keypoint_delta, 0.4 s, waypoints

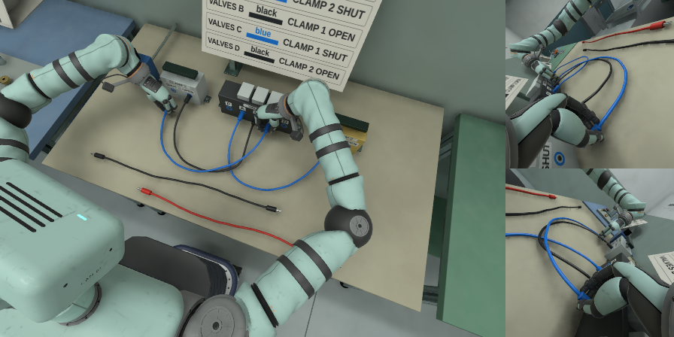R 37 643 380, 0 100 -1, -92 0 40, 9, tips 12 26 105, 19 47 105, 5 48 105. L -270 664 459, 0 100 -1, -91 0 41, 10, tips 13 -26 106, 20 -49 106, 5 -48 106. Base. Camera 687, 0 93 37, 100 0 0

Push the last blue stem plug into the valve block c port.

R500500500492500503508500497t502518494i499491497m499491496 L498509500510500496492500504t500494499i499504499m500503499 B500500500
